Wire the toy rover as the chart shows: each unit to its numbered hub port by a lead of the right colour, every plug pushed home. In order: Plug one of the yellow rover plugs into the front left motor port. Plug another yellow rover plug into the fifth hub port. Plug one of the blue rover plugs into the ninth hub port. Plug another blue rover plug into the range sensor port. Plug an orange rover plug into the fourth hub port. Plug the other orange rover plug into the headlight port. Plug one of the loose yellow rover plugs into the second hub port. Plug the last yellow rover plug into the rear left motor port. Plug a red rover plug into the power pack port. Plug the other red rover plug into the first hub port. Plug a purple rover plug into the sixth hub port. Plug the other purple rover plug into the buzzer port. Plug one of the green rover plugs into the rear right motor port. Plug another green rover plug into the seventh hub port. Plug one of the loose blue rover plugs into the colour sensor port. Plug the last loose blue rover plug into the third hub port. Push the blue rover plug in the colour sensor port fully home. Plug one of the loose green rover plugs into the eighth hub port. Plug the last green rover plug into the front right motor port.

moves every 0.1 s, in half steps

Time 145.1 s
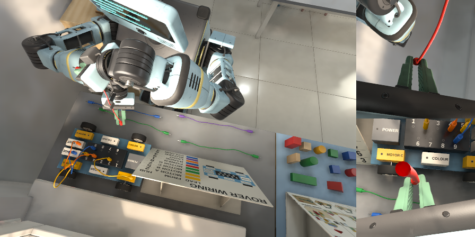C567 R450677319493587450401488493012e382638373 L440604329423554533459498409012e541624319

R506476466502470498500 L586524459478518490500e547502493
R507474462499466496500 L595526455475520489500
R509474462499464496500 L593528455473522487500
R512482459501464496500 L593530455473522487500
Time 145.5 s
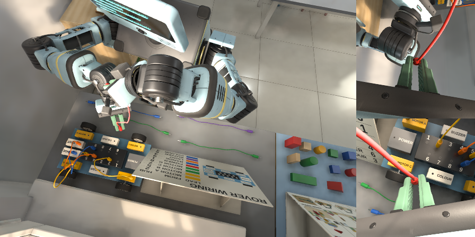C567 R452671311509587451406491467012e381640374 L461610319433567533445485418012e551626317

R518488458501464496500 L593530457473520489500
R522494457501464496500 L588532460473520489500
R524496459501466496500 L575534467473520487500
R522496459501466496500e523512481 L551540480473520487500e527504501
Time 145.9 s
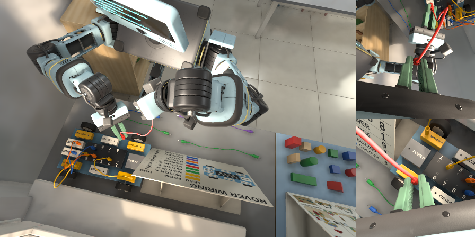C567 R457669301524587457418494443012e385644370 L480617310444578527431474432012e561629317

R522496459499464496500e526510479 L533546491475520489500e524508499
R522498459499464496500e532512475 L522550498475520489500
R522500459501464496500 L516552499473520489500
R525500460501464496500 L512552500473520489500
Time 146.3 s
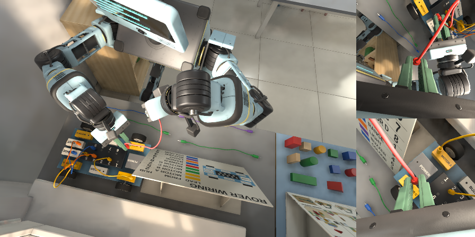C567 R461669293536587465434497425012e392647364 L485626309454586520421470447012e565631316

R527498462499466496500 L513550502473520489500
R526504464499466496500 L515552501473520489500
R524512469501466496500 L516552501474520491500
R522530479502470498500 L516552501476520491500
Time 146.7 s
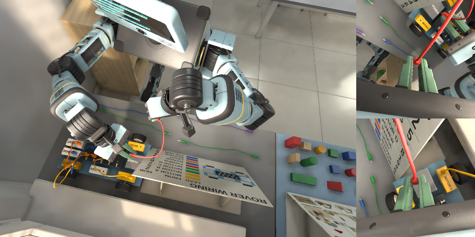C567 R467669285547585477457500410012e404649358 L488638309463593508411468467012e569636315

R518546490500478498500 L516552501475520489500
R513556495498488498500 L513552502475520489500e516510501
R507558496 L513548502476518491500
R504544499500498500500 L510534500482514493500
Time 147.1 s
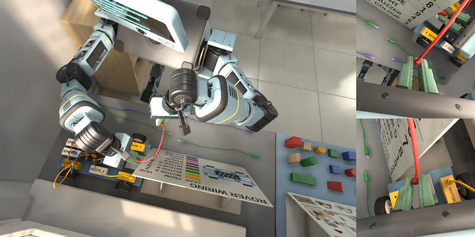C567 R471681283551585484470500405012e407656357 L492651309472596492405471489012e573639315

R502526500 L506522501489508496500
R500510500 L502510500495504497500
hold
hold
